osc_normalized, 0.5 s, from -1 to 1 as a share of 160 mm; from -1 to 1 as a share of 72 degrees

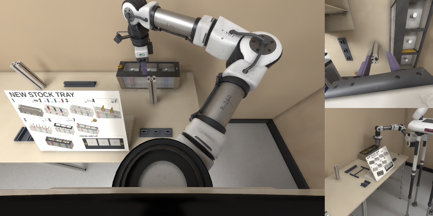R 709 84 226, 1 0 -100, 99 15 1, 44. Base. Head 0 57. Camera 240 0 613, 54 0 -84, 0 -100 0

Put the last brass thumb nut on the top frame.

[-0.457, -0.554, -0.125, -0.006, -0.002, 0.097, 0.19, 0.000, 0.000, 0.000, 0.000, 0.000]
